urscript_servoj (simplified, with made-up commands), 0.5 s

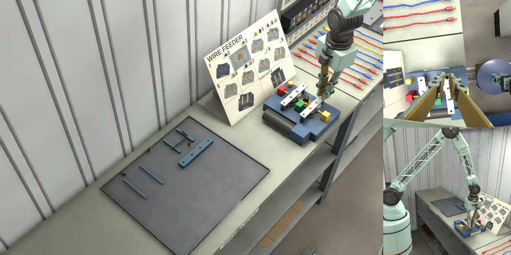R joints 26 39 122 0 20 80, 609 -277 889, 0 0 -100, -96 27 0, 15. Torso joints 146. Base. Camera 122 929 2099, 46 -46 -76, -73 -69 -3
servoj([0.4469, 0.6730, 2.1240, -0.0006, 0.3433, 1.3938])
rq_move(234)
set_torso([0.146])
set_base([0.000, 0.000, 0.0000])

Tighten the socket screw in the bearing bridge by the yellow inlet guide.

servoj([0.4475, 0.6730, 2.1242, 0.0032, 0.3430, 0.5838])
set_base([0.000, 0.000, -0.0003])
